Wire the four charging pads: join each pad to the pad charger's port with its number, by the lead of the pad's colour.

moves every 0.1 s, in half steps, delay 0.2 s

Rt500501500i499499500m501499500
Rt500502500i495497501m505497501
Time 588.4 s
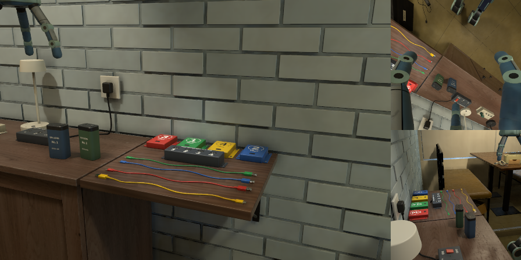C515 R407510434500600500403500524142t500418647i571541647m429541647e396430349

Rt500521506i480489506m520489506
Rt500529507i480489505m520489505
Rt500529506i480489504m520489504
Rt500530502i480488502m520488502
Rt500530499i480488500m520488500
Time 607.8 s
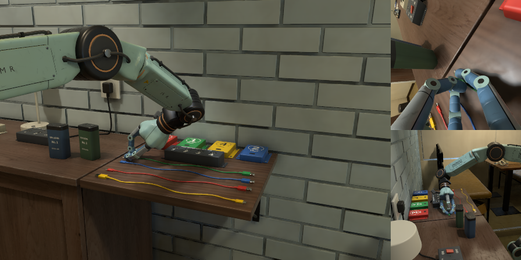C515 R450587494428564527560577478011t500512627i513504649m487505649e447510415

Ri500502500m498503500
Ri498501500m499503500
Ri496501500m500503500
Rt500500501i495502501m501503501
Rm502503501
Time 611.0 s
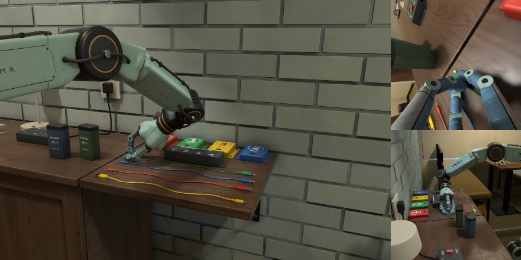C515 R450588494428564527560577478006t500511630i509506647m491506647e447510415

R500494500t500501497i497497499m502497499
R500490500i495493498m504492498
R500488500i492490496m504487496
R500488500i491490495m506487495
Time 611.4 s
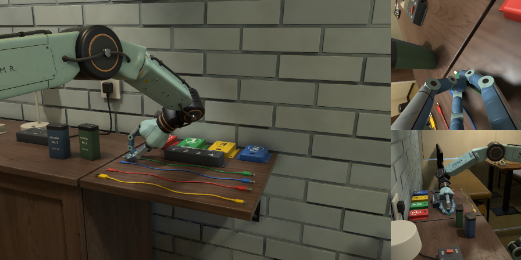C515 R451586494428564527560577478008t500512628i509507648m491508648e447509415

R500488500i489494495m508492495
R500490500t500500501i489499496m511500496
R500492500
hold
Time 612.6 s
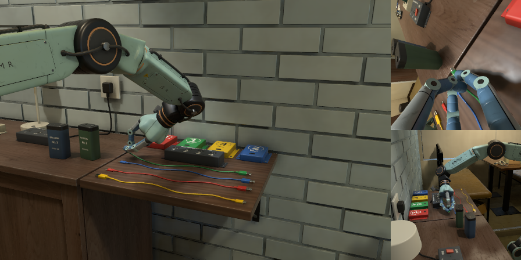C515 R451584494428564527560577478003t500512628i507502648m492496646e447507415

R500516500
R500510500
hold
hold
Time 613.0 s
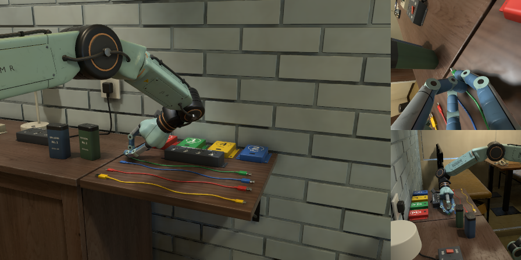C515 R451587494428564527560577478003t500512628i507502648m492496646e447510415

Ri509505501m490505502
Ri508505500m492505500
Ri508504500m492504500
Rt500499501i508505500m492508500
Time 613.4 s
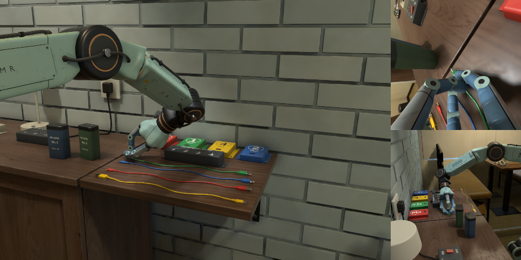C515 R451587494428564527560577478008t500512628i511504648m488499646e447510415

Ri504503499m496508501
Rt500499501m498507501
Rt500499502m501504501
Rt500500501i500501500
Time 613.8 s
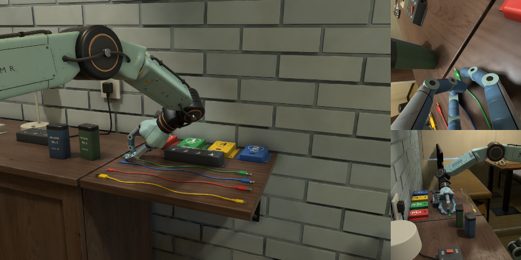C515 R451587494428564527560577478017t500512629i517508647m482507646e447510415

Rt500501498m501502500
Rt500501497
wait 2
R494500501500506500500t500500499
R489500502500510500500
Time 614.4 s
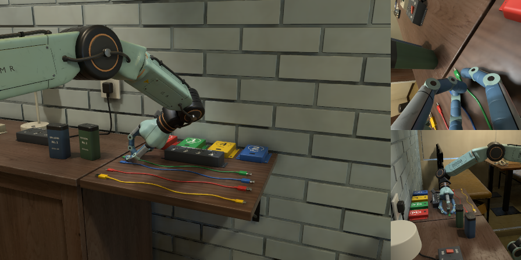C515 R451587494428564527560577478018t500512627i517509647m484510647e447510415

R487500501500512500500
R489500502500510500500
R493500500500506500500t500500501
hold
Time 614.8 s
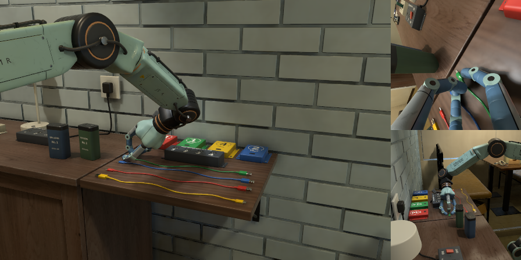C515 R448587494430564532558577473018t500512626i517509647m484510647e446503415

R500500500t500500501
Rt500500501
Rt500500502i497498500m503498500
Rt500499502
Rt500499502
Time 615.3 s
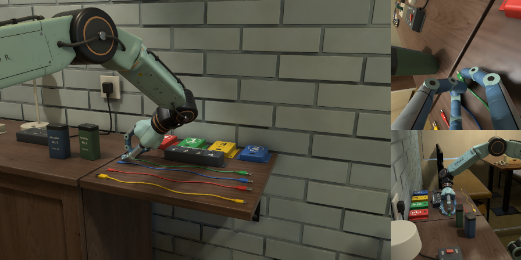C515 R448587495431564533558577472017t500512628i516509647m484509647e445502415

hold
Rt500501498
Rt500501497
hold
hold
Rt500500499
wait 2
R499504502
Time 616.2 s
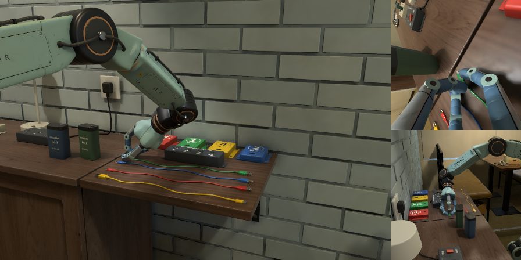C515 R448587494431564533558577472013t500512626i514507647m487508647e445502415

R499506502t500500501
R500506500
R500504500t500500501
R500504500t500500501i499501499
Rt500499502i499503500m500502501
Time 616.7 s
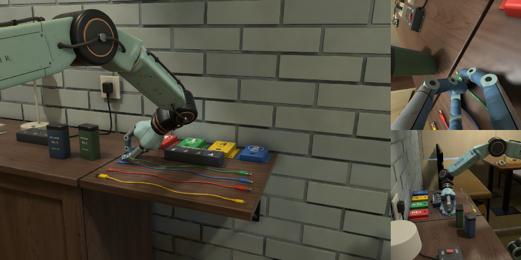C515 R448588495431564533558577472013t500512627i514507647m487507646e446503415

Ri498505500m500503501
Rt500499502i499506501m500505502
Ri495504501m504503501
Rt500501498i493502501m507502501
Rt500501497i490499500m510501500
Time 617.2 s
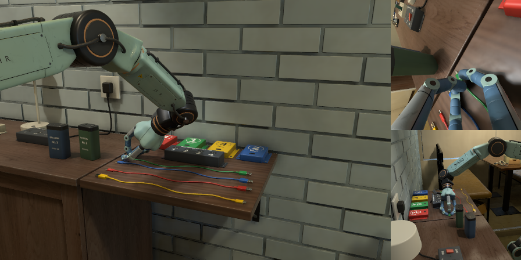C515 R448588495431564533558577472011t500511630i513507646m487507647e446503415

Ri490499499m511501498
Ri490498498m511501497
Rt500500499i491499496m512501494
Ri493500495m509503495
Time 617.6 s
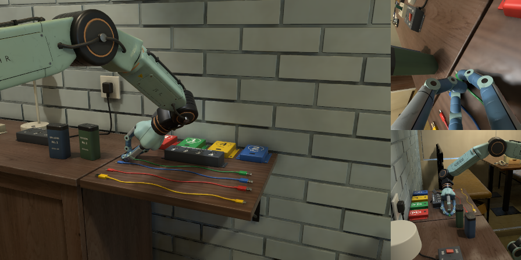C515 R448587494431564533558577472008t500512627i510506649m489506649e446503415

Ri497504497m506505496
Ri499505498m505506497
Rt500500501i498505497m506506496
hold
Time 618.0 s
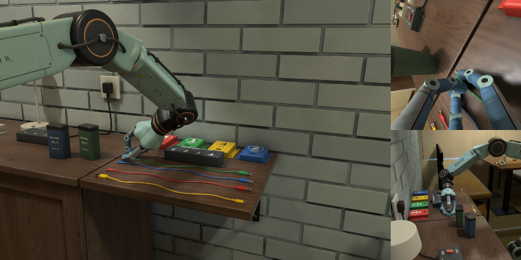C515 R448588495431564533558577472009t500512626i511506647m489506647e446503415

hold
hold
hold
R500500500
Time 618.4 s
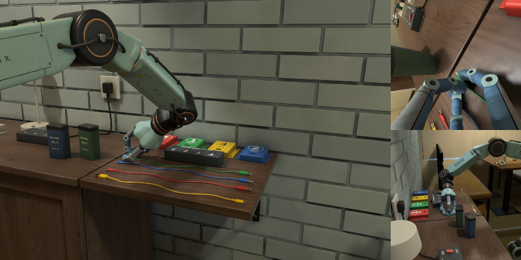C515 R448588495431564533558577472010t500512627i512508645m490508645e445503415

R502494501
R500488500
R501484498i497495502m499494503
R501482498t500500499i495490500m499486501
R500480500i496488500m500483500
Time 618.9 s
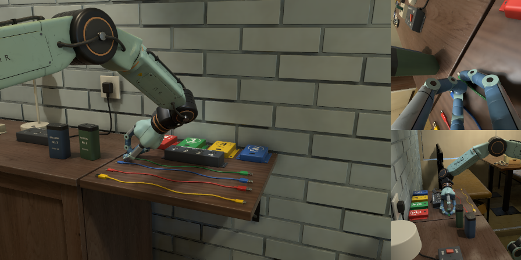C515 R448586495431564533558577472012t500512627i512510645m492512645e445501415

R500482500i498497500m499496500
R500486500i501503501m500505501
R500490500i502506500m499508501
R500492500i502504500
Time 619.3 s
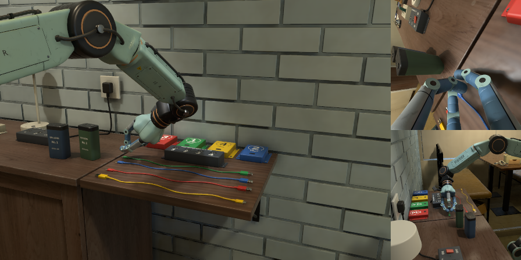C515 R448582494431564533558577472004t500512626i508501646m490499646e445499414

hold
Rt500500501m500501500
hold
Rt500500501
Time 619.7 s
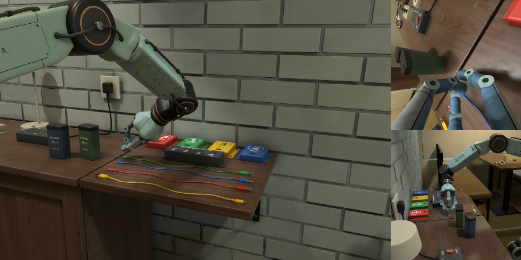C515 R448581494431564533558577472008t500512627i510506647m490505647e445498414

Rt500500501i505503500m495503500
Rt500499502
hold
Rt500499502
Rt500500501
Rt500501498
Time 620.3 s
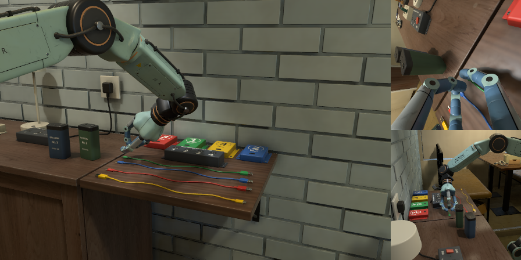C515 R448581494431564533558577472014t500511629i515508647m485508647e445498414

Rt500501497
hold
hold
Rt500500499
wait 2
R500508500
R500516500t500500501
R499518502
R499518502
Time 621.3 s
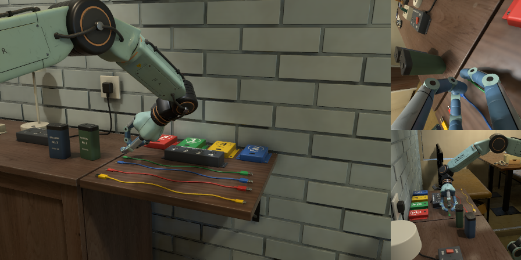C515 R448582494431564533558577472015t500512626i515508647m485508647e445499414

R500518500t500500502
R501516498t500499502
hold
Rt500499502
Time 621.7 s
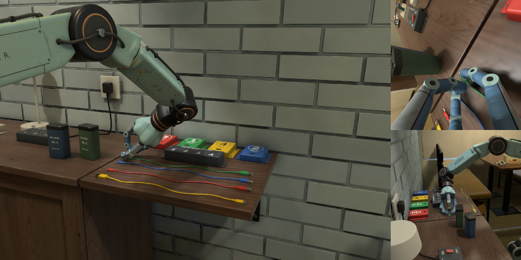C515 R448586495431564533558577472015t500512628i515509647m485508647e445502415

R498502499t500500501
Rt500501498
Rt500501497
R502502501
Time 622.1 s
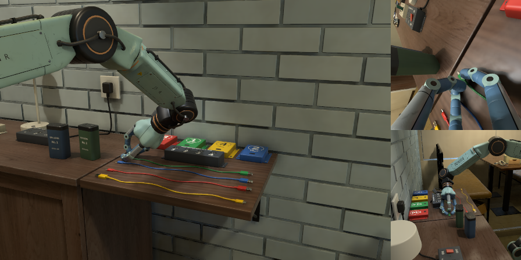C515 R448587494431564533558577472015t500511630i515509647m485508647e445502415

R502506501
R500508500t500500499
R500508500
Rm500501500
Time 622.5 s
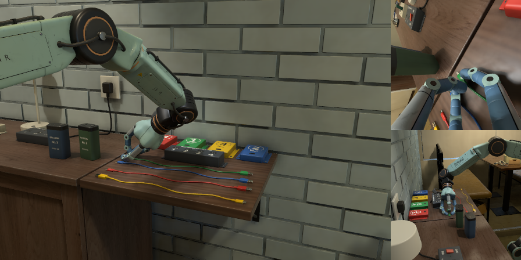C515 R448587494431564533558577472015t500512627i515508647m485508647e446503415

Ri500503501m500503500
Rt500500501i500505501m500505500
Ri501506502m500507500
Ri490499500m511500499
Rt500500501m511500500
Rt500499502i491499500m509499501
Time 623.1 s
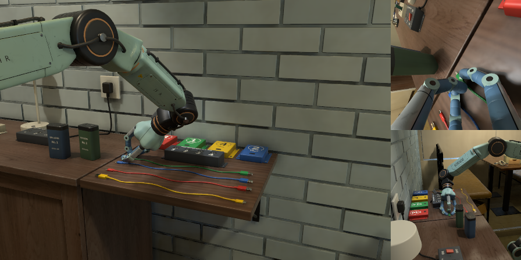C515 R448588494431564533558577473014t500512627i514508646m485508646e446503415

Ri495503500m503503501
Rt500499502m503504501
Ri495504499
R497506500t500501498i496504500m502504501
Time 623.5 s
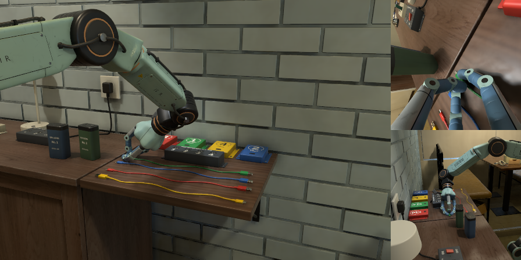C515 R448588494431564533558577472008t500511629i511506648m490506648e446503415

hold
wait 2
R497504500
R497500500
R497494500
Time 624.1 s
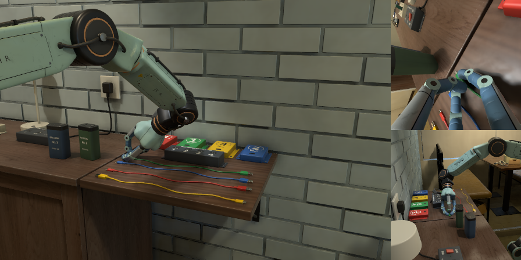C515 R448587494431564533558577473009t500512627i511506649m489507649e446503415

R499490502
R499486502i495501499
R500484500i495500499m505500499
R500486500t500500501i496499500m504500500
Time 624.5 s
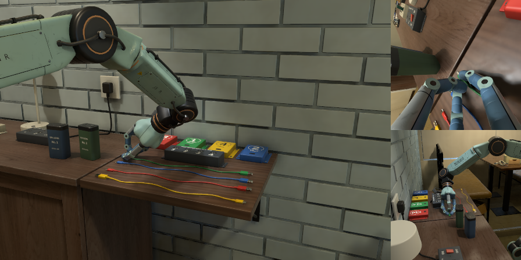C515 R448585495431564533558577472010t500512627i508510649m491510649e445501415

R502488501i494499499m506500499
R502490501t500499501i493499499m507499499
R500492500t500499501i492500498m508499498
Rt500499502m508497498
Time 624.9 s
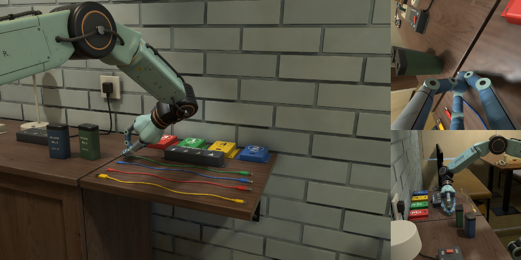C515 R448582495431564533558577472010t500512628i507509650m491512651e445499414

Rt500500501i493501498
Rt500501498i494502499m508495497
hold
R500502500
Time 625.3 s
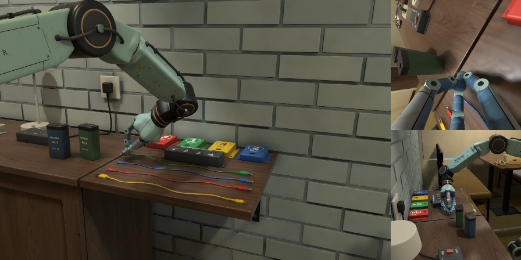C515 R448582495431564533558577472009t500512629i506509651m491512652e445499414

R500508500
R500514500
R499516502
R499514502
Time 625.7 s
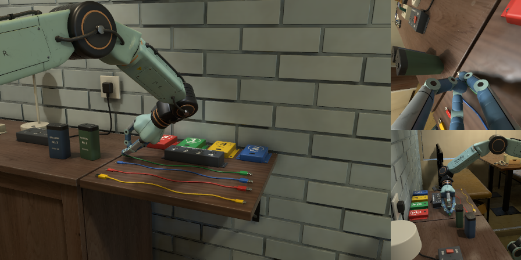C515 R448584495431564533558577472009t500512627i506512652m492508651e445500414

R500508500
hold
hold
Ri509504500m492505500
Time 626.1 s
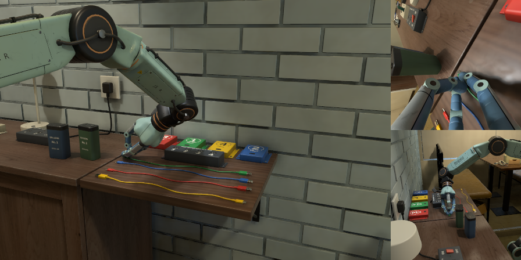C515 R448585495431564533558577473007t500512627i506511651m493505650e445501415

Rt500499501i510501500
Ri511499500m492504500
Rt500499502i510501500m491504500
Ri509503499m491504499
Rt500500501i508504499m492504499
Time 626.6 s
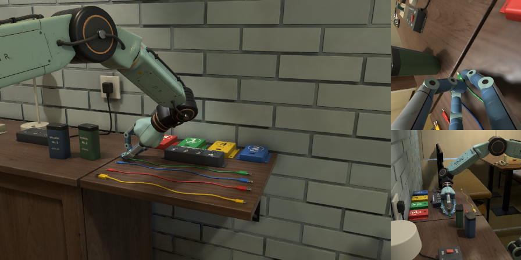C515 R448586495431564533558577472016t500512628i515511651m486509650e445502415

Rt500501498i506502498m494503498
Rt500501497i503500497m498501497
Ri500499497m499500498
hold
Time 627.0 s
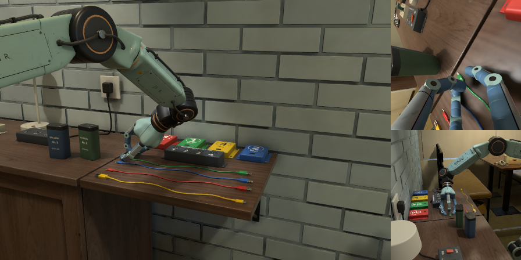C515 R448585495431564533558577472028t500512628i523514649m478513648e445502415

hold
hold
R503482500
R506464499
R510448497
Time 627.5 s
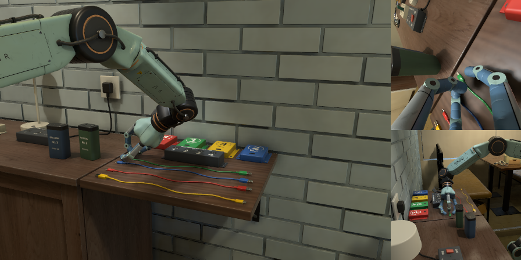C515 R448584495431564533558577472027t500512627i523513647m477513647e445501414

R511442495500498500500t500500501
R514450495502490494500
R516466495505478486500
R516474495506472485500t500500502
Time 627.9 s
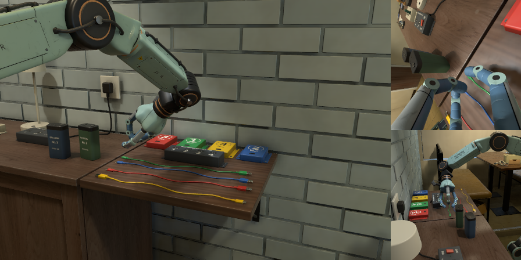C515 R450573494431565531560576475027t500512627i523513647m477513647e445495413

R515476493506470485500t500499502
R514476491507470483500t500499502
R513480489507470483500
R514480488507470483500t500501498
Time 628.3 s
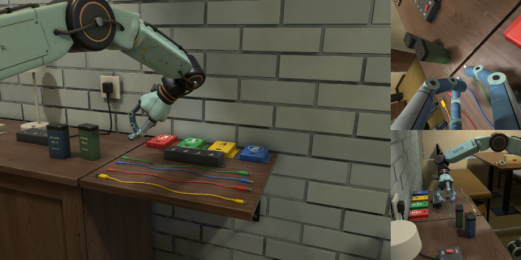C515 R454567492434573520573568493027t500511630i523513647m477513647e445496413

R513480485507468483500t500501497
R512480484507470483500
R510482483507470483500
R510482483506470482500t500500499
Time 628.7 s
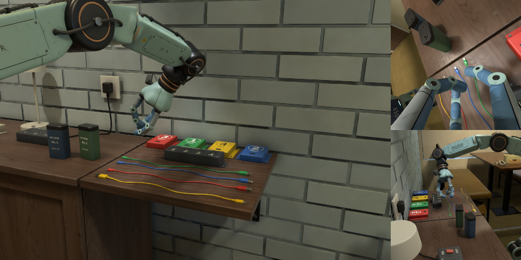C515 R457563488441580510580558515027t500512627i523513647m477513647e444495414

R511484481506470482500
R512486479507470483500
R512486479507470483500
R512486479506470482500t500500501
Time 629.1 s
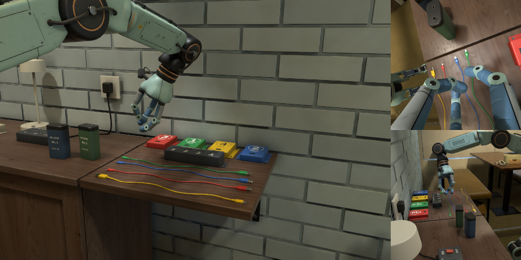C515 R460560484451587502581545537028t500512626i523513647m477513647e441490413

R514486478506470482500
R514488478507470483500
R512490477508470481500t500500502
R512492477507468480500t500499502
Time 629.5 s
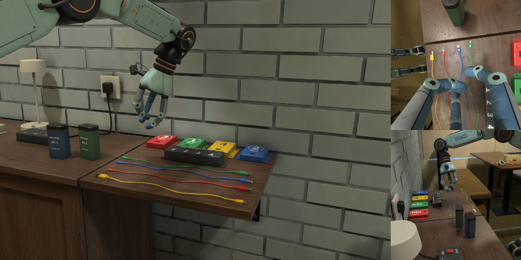C515 R463557479463593497576532557028t500512627i523513647m477513647e438482411

R510492475506470482500
R512492477507470483500t500499502
R515492476507470483500t500500501
R515494476506470482500t500501498
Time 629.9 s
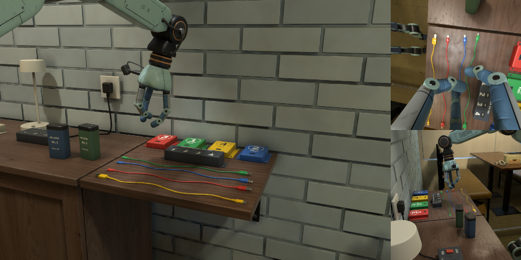C515 R466556473477597496563518575027t500511629i523513647m477513647e434472407

R514496478506470482500t500501497
R514496478507470480500
R516496477507470483500
R516498477503470485500t500500499
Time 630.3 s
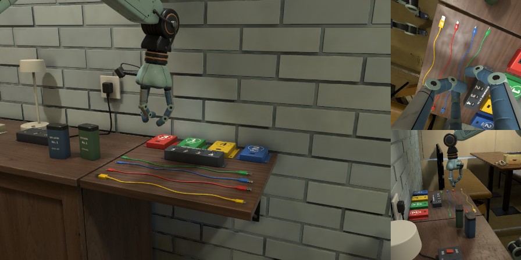C515 R470555468491600497546507589027t500512627i523513647m477513647e430464402

R518500478501470486500
R518500481495468489500
R518500481492468494500
R520504480488466496500t500500501
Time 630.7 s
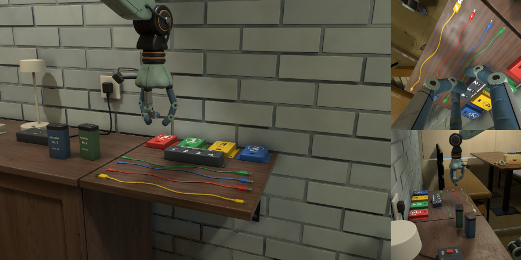C515 R474554464502600497524502597028t500512626i523513647m477513647e428459399

R521504478489466495500
R520504480489466495500
R520504480487468493500t500500501
R520506480489468495500t500499502
